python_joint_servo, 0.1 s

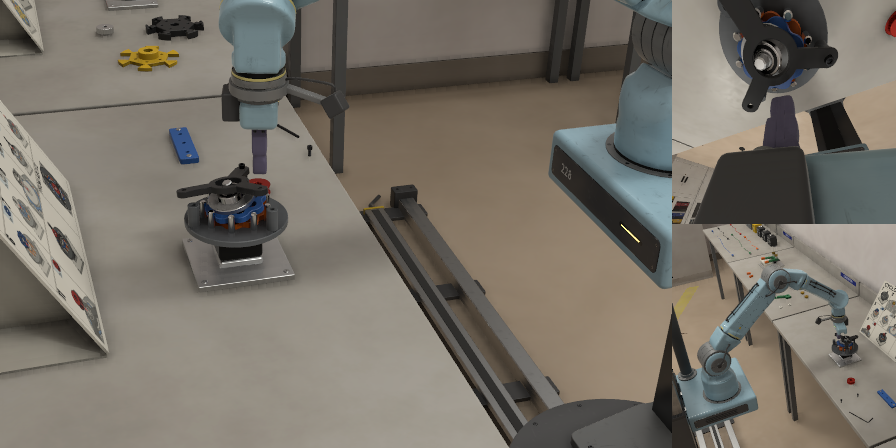R joints -6 45 -5 84 -11 60 -1, 648 29 138, 0 0 -100, -26 -96 0, 0. Torso joints 531. Base. Camera 921 1213 743, -26 -83 -49, -96 29 2
arm.servo_j([-0.102, 0.782, -0.087, 1.470, -0.201, 1.045, -0.025])
arm.gripper.move(0.000)
torso.move(0.531)
base.move(0.000, 0.000, 0.000)

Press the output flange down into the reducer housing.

arm.servo_j([-0.100, 0.792, -0.085, 1.471, -0.197, 1.032, -0.024])
